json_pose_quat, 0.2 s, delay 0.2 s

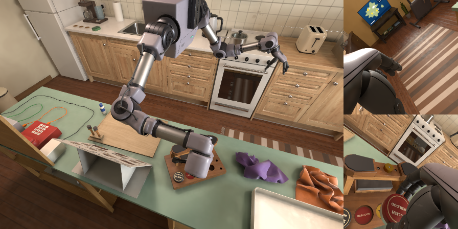R 357 -476 208, 0 1 -100, -8 100 1, 48, tips 15 14 124, 23 77 126, 5 77 126, -12 42 56, -28 40 51. L 592 425 256, 0 0 -100, -100 0 0, 96, tips 15 12 123, 26 -105 124, 5 -106 125, -16 -106 122, -40 -102 103. Base. Camera 427 -836 892, -33 61 -72, 89 46 -1
{"right": {"position": [0.357, -0.476, 0.208], "rotation": [0.001, -0.039, 0.999, 0.003], "gripper": 0.048, "thumb": [0.015, 0.014, 0.124], "index": [0.023, 0.077, 0.126], "middle": [0.005, 0.077, 0.126], "ring": [-0.012, 0.042, 0.056], "little": [-0.028, 0.040, 0.051]}, "left": {"position": [0.592, 0.425, 0.256], "rotation": [0.000, 0.707, -0.707, 0.000], "gripper": 0.096, "thumb": [0.015, 0.012, 0.123], "index": [0.026, -0.105, 0.124], "middle": [0.005, -0.106, 0.125], "ring": [-0.016, -0.106, 0.122], "little": [-0.040, -0.102, 0.103]}, "base": [0.000, 0.000, 0.000]}

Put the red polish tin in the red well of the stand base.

{"right": {"position": [0.338, -0.462, 0.118], "rotation": [0.002, -0.039, 0.999, 0.001], "gripper": 0.033, "thumb": [0.016, 0.034, 0.121], "index": [0.022, 0.067, 0.124], "middle": [0.005, 0.067, 0.123], "little": [-0.027, 0.040, 0.051]}}
